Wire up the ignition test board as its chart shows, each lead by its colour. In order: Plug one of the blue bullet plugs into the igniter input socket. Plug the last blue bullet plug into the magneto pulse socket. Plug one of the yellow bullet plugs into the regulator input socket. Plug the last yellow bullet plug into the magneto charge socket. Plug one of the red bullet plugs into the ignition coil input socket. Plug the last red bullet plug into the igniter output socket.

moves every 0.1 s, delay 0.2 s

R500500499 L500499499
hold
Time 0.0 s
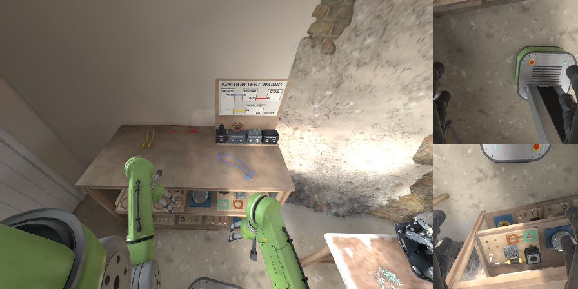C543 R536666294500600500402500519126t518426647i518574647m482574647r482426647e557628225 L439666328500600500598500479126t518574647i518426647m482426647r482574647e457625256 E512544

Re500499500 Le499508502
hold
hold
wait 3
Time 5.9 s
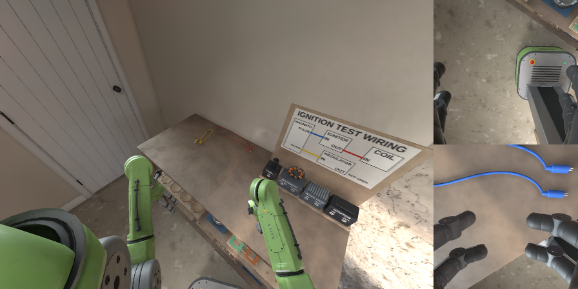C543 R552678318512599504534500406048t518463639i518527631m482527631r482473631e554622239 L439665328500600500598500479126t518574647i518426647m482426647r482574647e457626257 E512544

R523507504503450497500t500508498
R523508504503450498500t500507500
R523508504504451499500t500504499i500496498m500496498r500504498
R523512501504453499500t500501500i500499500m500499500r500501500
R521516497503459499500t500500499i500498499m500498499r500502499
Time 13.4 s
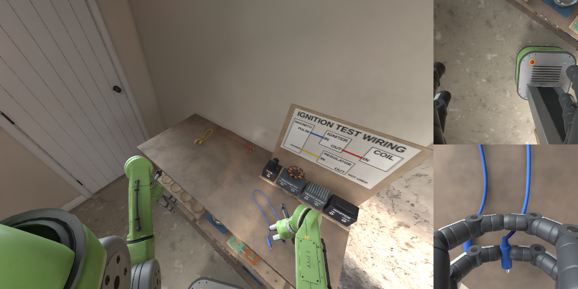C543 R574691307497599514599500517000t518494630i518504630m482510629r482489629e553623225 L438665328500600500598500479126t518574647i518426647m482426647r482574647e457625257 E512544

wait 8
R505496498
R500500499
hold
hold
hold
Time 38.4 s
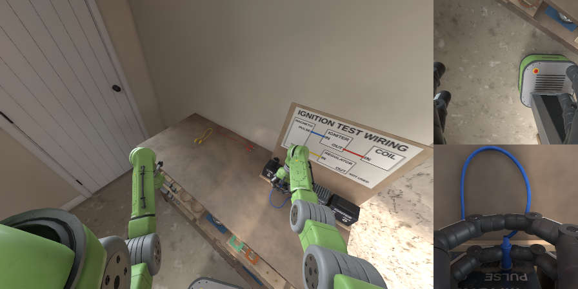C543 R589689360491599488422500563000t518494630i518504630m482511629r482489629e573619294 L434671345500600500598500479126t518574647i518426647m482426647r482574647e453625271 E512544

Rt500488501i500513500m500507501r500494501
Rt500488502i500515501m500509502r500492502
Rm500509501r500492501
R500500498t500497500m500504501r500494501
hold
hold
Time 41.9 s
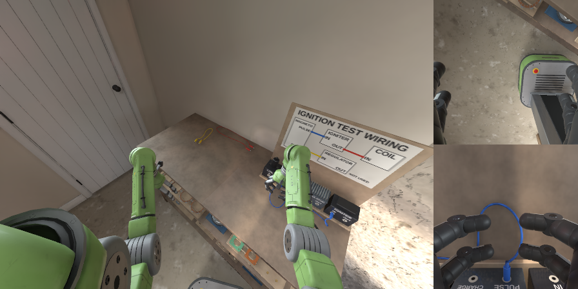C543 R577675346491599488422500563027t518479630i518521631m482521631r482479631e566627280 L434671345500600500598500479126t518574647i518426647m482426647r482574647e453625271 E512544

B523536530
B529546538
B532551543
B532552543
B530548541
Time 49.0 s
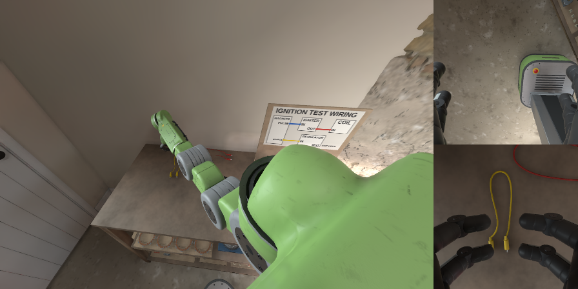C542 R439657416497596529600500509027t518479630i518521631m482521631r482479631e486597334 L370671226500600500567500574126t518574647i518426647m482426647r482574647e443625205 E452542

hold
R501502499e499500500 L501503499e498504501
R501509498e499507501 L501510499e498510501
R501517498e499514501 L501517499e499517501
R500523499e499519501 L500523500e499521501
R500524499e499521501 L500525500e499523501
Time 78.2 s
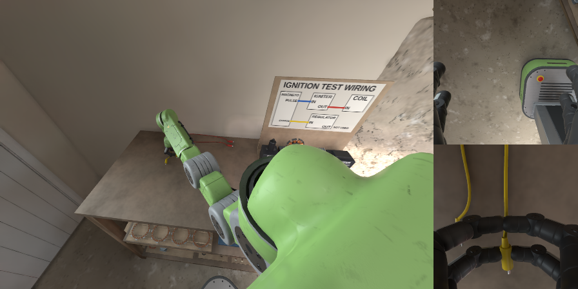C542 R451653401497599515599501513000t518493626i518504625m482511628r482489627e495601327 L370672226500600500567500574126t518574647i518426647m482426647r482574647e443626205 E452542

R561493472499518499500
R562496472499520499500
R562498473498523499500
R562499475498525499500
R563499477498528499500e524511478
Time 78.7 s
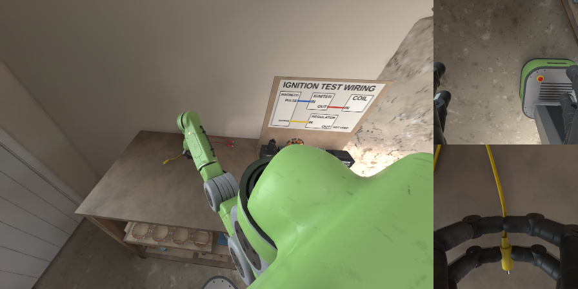C542 R478649390501599515599501486000t518493626i518504625m482511628r482489627e508607314 L369672226500600500567500574126t518574647i518426647m482426647r482574647e442626206 E452542

R564498480498531499500
R565498482498536499500
R567500484499539499500
R567503484499542499500
R567503486499543499500
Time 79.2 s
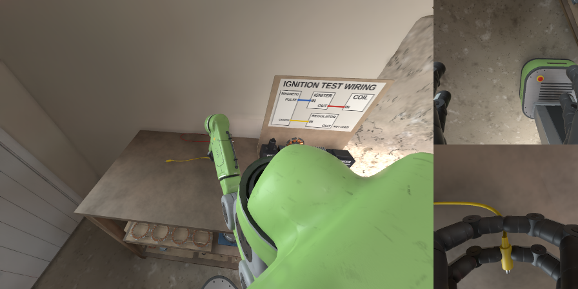C542 R515647379508599511572502431000t518493626i518504625m482511628r482489627e523612301 L369671226500600500567500574126t518574647i518426647m482426647r482574647e442625206 E452542

R566503488499544499500
R565503489499544499500
R565502489499544499500
R566501489499544500500e519503511 Le500499500
R568501488499544500500
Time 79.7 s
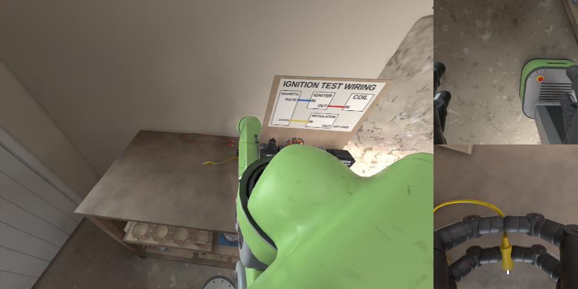C542 R549649373513599501504501400000t518493626i518504625m482511628r482489627e531613300 L369671227500600500567500574126t518574647i518426647m482426647r482574647e442625206 E452542

R569502489500544499500
R568501488500544499500e526492513
R567502488500544499500e528485512 Le500499500
R566503487500544499500e531483511 Le500501500
R566506487500544499500e534486512 Le500503500
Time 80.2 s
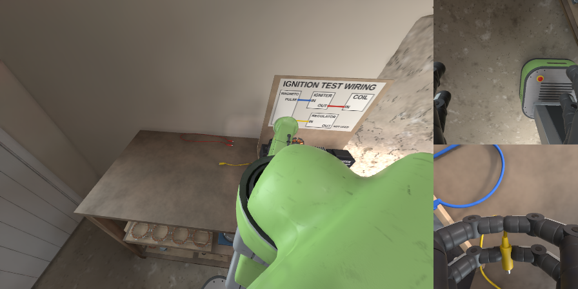C542 R583651367509599491432500427000t518493626i518504625m482511628r482489627e544611306 L369672227500600500567500574126t518574647i518426647m482426647r482574647e442625206 E452542

R566503487500544499500e538490513
R566501488501543499500e542492514
R563503493501540499500 Le500498500
R557507500501535499500
R538513511501523498500
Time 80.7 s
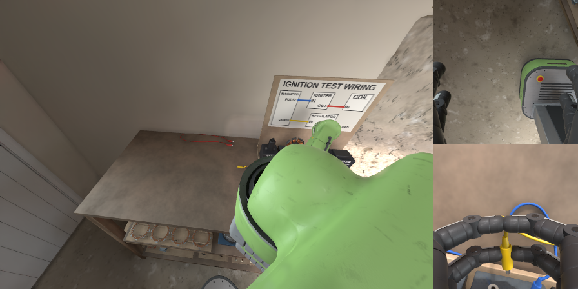C542 R613651361501599487401499488000t518493626i518504625m482511628r482489627e560605312 L369671227500600500567500574126t518574647i518426647m482426647r482574647e441626206 E452542

R518518520501510498500
R504513522
R500505517
R500500509
hold
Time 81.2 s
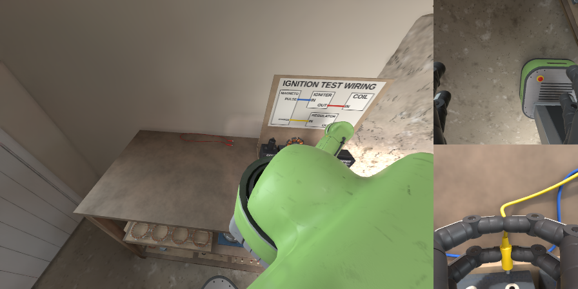C542 R626658369498599487401500516000t518493626i518504625m482511628r482489627e574603322 L369670226500600500567500574126t518574647i518426647m482426647r482574647e441624206 E452542

hold
hold
hold
hold
hold
hold
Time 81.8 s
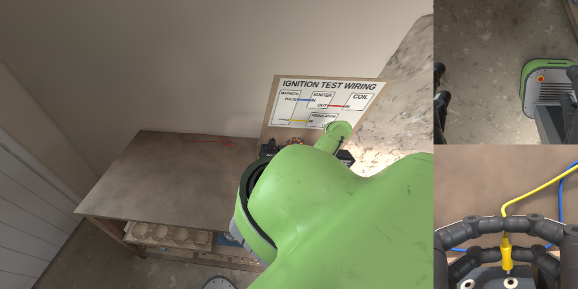C542 R626658370499599488401500515000t518493626i518504625m482511628r482489627e574604323 L369670226500600500567500574126t518574647i518426647m482426647r482574647e441624206 E452542

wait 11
R500498501499500500500
R500498502
R500497505499500500500
R500498506
R500497505
R499499503
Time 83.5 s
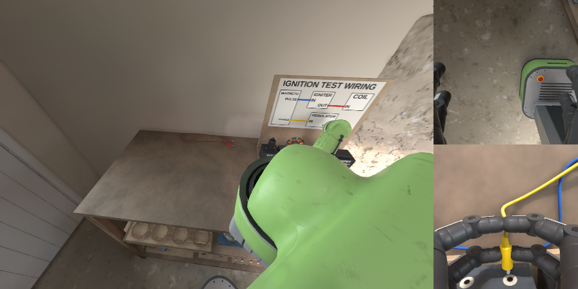C542 R626658371498599486401500515000t518493626i518504625m482511628r482489627e575602324 L369670226500600500567500574126t518574647i518426647m482426647r482574647e441624206 E452542

hold
R500499500m500482489
hold
hold
hold
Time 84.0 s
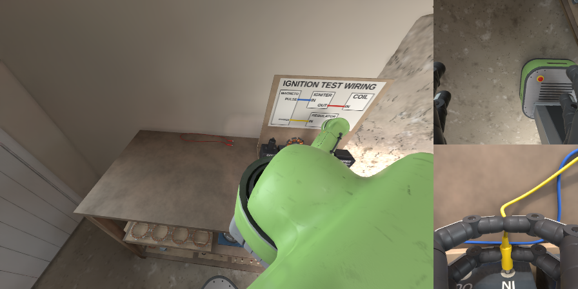C542 R626657374498599486401501515000t518493626i518504625m482511628r482489627e575601326 L369670226500600500567500574126t518574647i518426647m482426647r482574647e441624206 E452542

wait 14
R500499501501500500500
R501499502503500500500
R501499504
R501499506
R501499507
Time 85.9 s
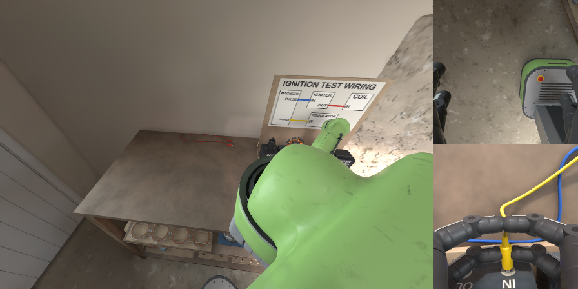C542 R627658374498599488401500515000t518493626i518504625m482511628r482489627e575602326 L369670227500600500567500574126t518574647i518426647m482426647r482574647e441624206 E452542

R501499507
hold
R500499503
R500499500
R499498498
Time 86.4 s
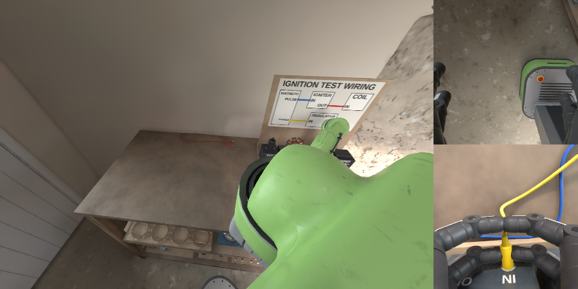C542 R627658376498599489401500515000t518493626i518504625m482511628r482489627e576601327 L369670227500600500567500574126t518574647i518426647m482426647r482574647e442624207 E452542

hold
hold
hold
hold
R500499499
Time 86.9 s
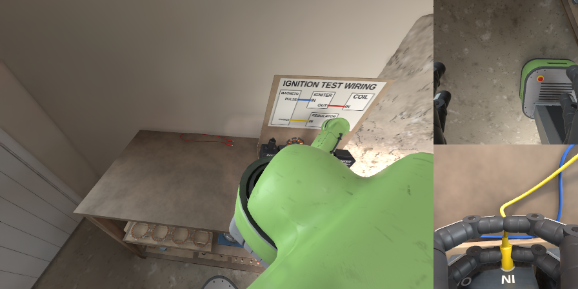C542 R627658375498599489401500515000t518493626i518504625m482511628r482489627e575602326 L369670226500600500567500574126t518574647i518426647m482426647r482574647e441624206 E452542

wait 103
Rt500506497
Rt500504498i500493495m500485491r500514492
Rt500497502i500501501m500494497r500505498
Rt500490504i500511504m500504501r500495502
Rt500489505i500514505m500507502r500492503
Rt500492503m500508502r500492503
Rm500507502
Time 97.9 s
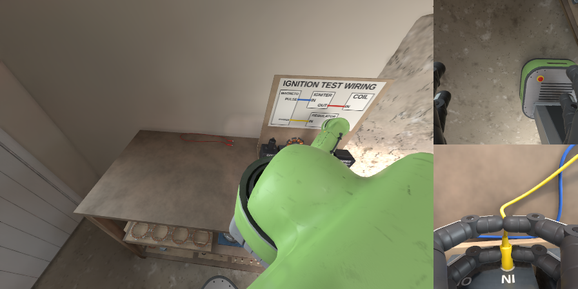C542 R627658376498599489401500515006t518487629i518509627m482513629r482487628e576601326 L369670226500600500567500574126t518574647i518426647m482426647r482574647e441624206 E452542

Rm500505502r500498501
hold
Rr500501500
hold
Rm500499500
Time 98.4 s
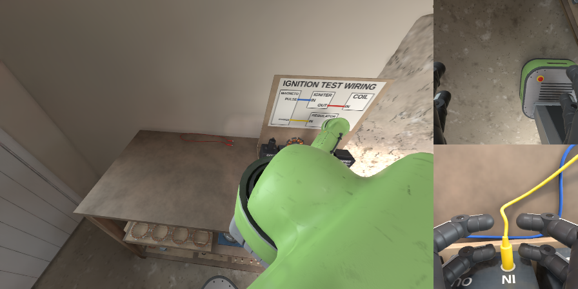C542 R627658375498599489401500515021t518481631i518518630m482521632r482481631e576601326 L369670226500600500567500574126t518574647i518426647m482426647r482574647e441624206 E452542

hold
R499496498
R499490495t500499500i500501500m500499499r500499500
R498483488t500497500i500503500m500501499r500497500
R497478479
R484480482500499500500
R465487494500497500500
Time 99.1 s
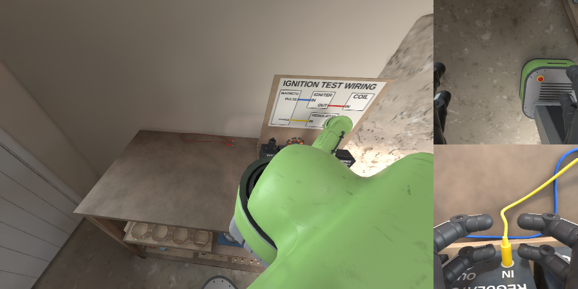C542 R626652371499599489401500515025t518479631i518520630m482521631r482480631e574601323 L369670226500600500567500574126t518574647i518426647m482426647r482574647e441624206 E452542

R450495507499495500500e469500495 Le500501500
R442499515499494501500e467496499 Le500502500
R440501515499494501500
R440502509499494501500
R440501502499494501500
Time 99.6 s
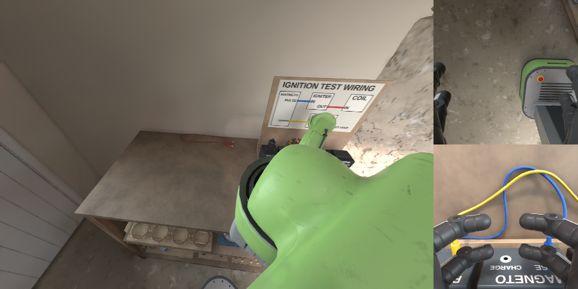C542 R602651374500599489400501507027t518479631i518521630m482521631r482479631e559604319 L369672226500600500567500574126t518574647i518426647m482426647r482574647e442627206 E452542

R439501496499495501500
R439502491499495501500
R441502488499494501500
R447505489499495501500
R454511491499496501500
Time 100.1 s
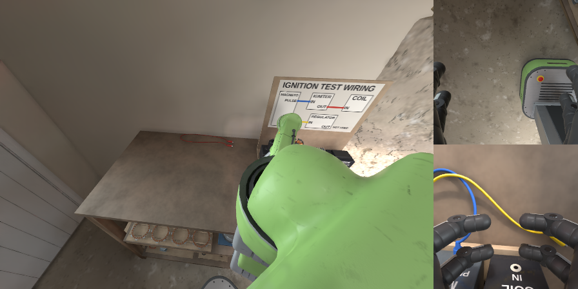C542 R575651373502599489400501499027t518479631i518521630m482521631r482479631e546607312 L369672226500600500567500574126t518574647i518426647m482426647r482574647e442627206 E452542

R469515495499497501500
R485515498
R496511500
hold
hold
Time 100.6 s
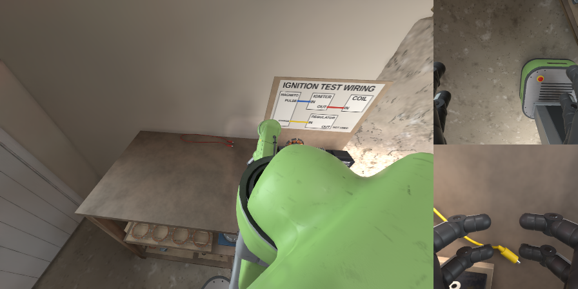C542 R558658370502599488400501493027t518479631i518521630m482521631r482479631e537613306 L369672227500600500567500574126t518574647i518426647m482426647r482574647e442627206 E452542

hold
R500500500
R498502505501502501500t500496500i500505500m500505500r500495500
R495506511501504500500
R494510516501506500500t500496500m500504500
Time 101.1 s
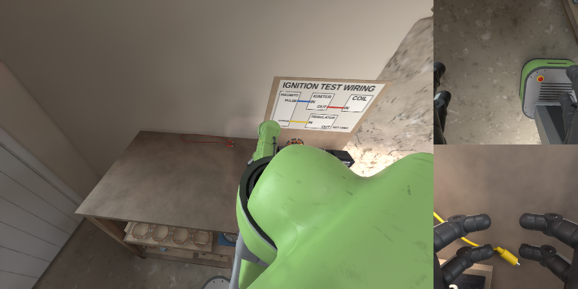C542 R558658371501599488400500494028t518478631i518522630m482522631r482478631e537613307 L369672227500600500567500574126t518574647i518426647m482426647r482574647e442627206 E452542

R493512518501507500500
R495513515502505500500
R497514510502503500500
R498512505
R498508501
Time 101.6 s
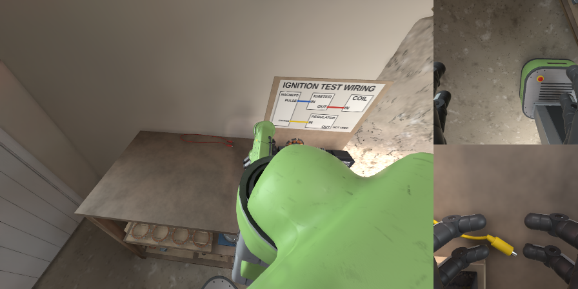C542 R555665379500599489400501503036t518474631i518526630m482526631r482474631e537619312 L369672226500600500567500574126t518574647i518426647m482426647r482574647e442627206 E452542

R495504498
R493501498
R492501497
R493501498
R496501498r500501500
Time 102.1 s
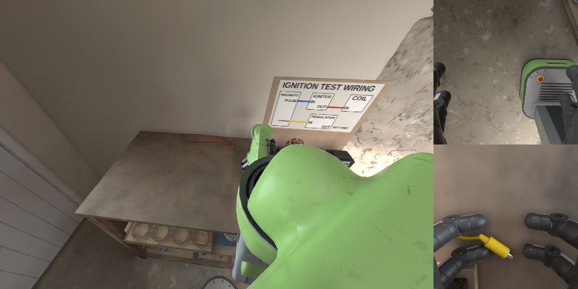C542 R552667379500600490400501504036t518474631i518526630m482526630r482474630e536621312 L369672227500600500567500574126t518574647i518426647m482426647r482574647e442627206 E452542

hold
hold
Rm500501501
hold
R498501496
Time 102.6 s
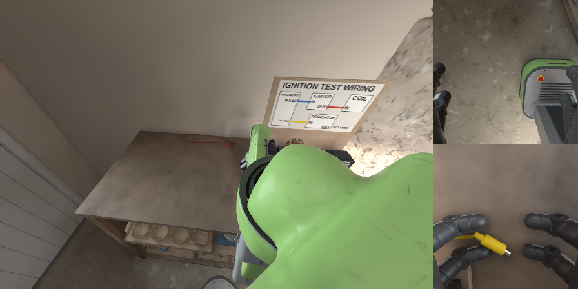C542 R551667379500600490400501504036t518474631i518526630m482525630r482474630e536621312 L369672227500600500567500574126t518574647i518426647m482426647r482574647e442627206 E452542

R496501493
R494500491m500502501r500500501e497497492 Le500501500
R493500490e497495492 Le500502500
R493499490
R494498490499499500500
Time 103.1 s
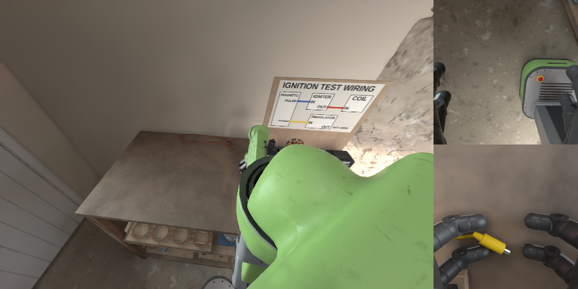C542 R549668377500600490400501504036t518474631i518526630m482526630r482474631e535621309 L369673227500600500567500574126t518574647i518426647m482426647r482574647e442628206 E452542

R498491494498495500500
R503484498497490500500t500503500i500497500m500497500r500503500
R511483496496480500500t500505500i500495500m500495500r500505500
R518487492494471499500t500502500i500498500m500497500r500502500
R522490488493466498500t500503498i500495498m500494497r500506497
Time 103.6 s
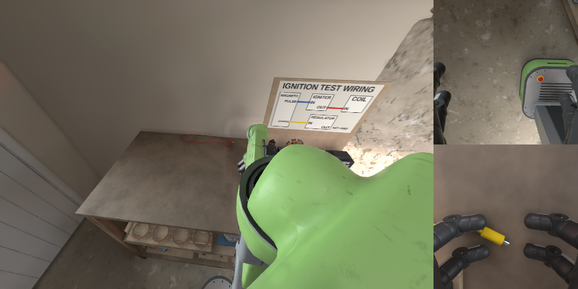C542 R549663374502599487401501488032t518476631i518524630m482525631r482476631e534616308 L369673226500600500567500574126t518574647i518426647m482426647r482574647e442628206 E452542

R523491487493465498500t500499500i500498500m500498500r500501500
R522492486494465497500t500500499i500496499m500496499r500504499e500494493
R521493487495466496500t500504498i500491497m500491497r500509497e498503491
R517495489496473496500t500501500i500499500m500499500r500501500e498506491
R513496492497481496500i500503501m500503501r500497501e498505494
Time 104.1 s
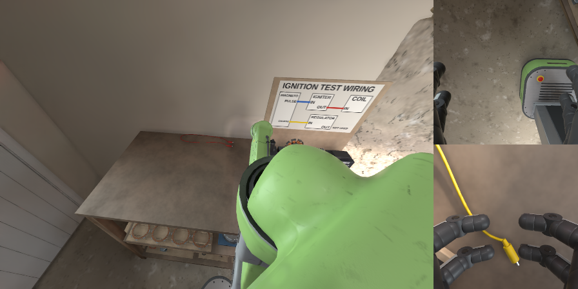C542 R561658368517597482426500433024t518478629i518518629m482519629r482482629e535610305 L369672226500600500567500574126t518574647i518426647m482426647r482574647e441628206 E452542

R507498495498490498500e499504497 Le500496500
R503499498499496499500
Ri500501501
hold
hold
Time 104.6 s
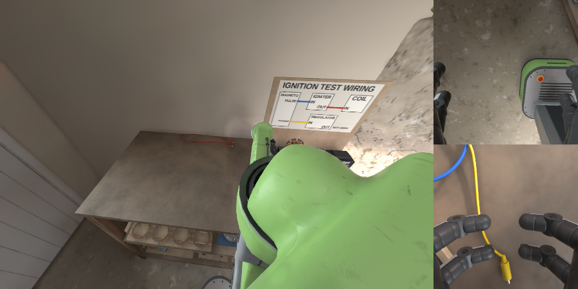C542 R565657366523596483439500420027t518478630i518521630m482521630r482479630e534611303 L369672226500600500567500574126t518574647i518426647m482426647r482574647e442627206 E452542

hold
R499500499
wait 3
R497501502500498500500
R493504506500495500500
R488509512500492500500
